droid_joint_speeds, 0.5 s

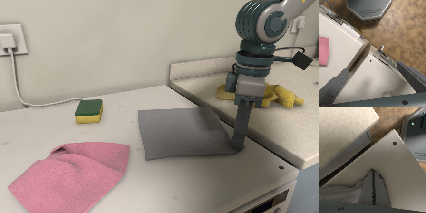R joints 26 118 -66 138 -101 47 -147, 238 -540 16, 1 -1 -100, 3 100 -1, 3. L joints 99 10 -85 88 -81 97 -102, 593 -36 208, 0 0 -100, 0 100 0, 128. Torso joints 682. Camera 279 -72 307, 27 -86 -42, -95 -30 1

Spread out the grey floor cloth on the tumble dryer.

[0.05, 0.22, 0.36, 0.04, 0.51, 0.19, 0.01, 0.66, 0.00, 0.01, 0.00, 0.01, 0.00, 0.00, 0.00, 0.00, 0.000]
